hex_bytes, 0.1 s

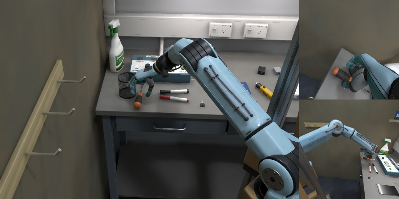R -42 1001 1341, -16 99 -5, -98 -16 12, 47, tips 15 16 124, 24 78 125, 6 78 125, -10 40 66, -21 39 60. Camera 1064, 0 61 79, 100 0 0

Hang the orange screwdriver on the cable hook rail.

80780B81F800800800826800800800800800800800800800800800800800800800
